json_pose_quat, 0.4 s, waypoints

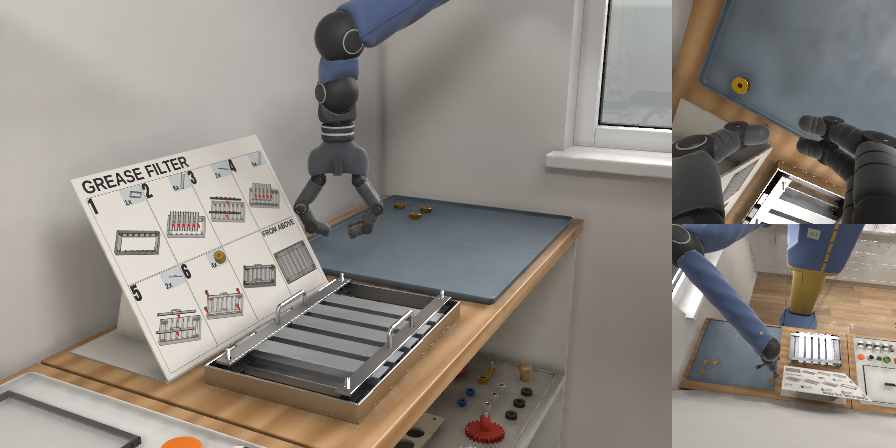R 807 -155 77, -1 0 -100, -85 -52 1, 32, tips 0 -28 158, 15 26 160, -15 27 160. Base. Camera 56 973 488, 54 -80 -28, -83 -56 -1
{"arm": {"position": [0.807, -0.155, 0.077], "rotation": [0.001, 0.873, -0.488, -0.004], "gripper": 0.032, "thumb": [0.000, -0.028, 0.158], "index": [0.015, 0.026, 0.160], "middle": [-0.015, 0.027, 0.160]}, "base": [0.000, 0.000, 0.000]}

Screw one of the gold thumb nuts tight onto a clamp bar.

{"arm": {"position": [0.895, -0.154, 0.061], "rotation": [-0.002, 0.886, -0.463, -0.001], "middle": [-0.015, 0.026, 0.160]}}
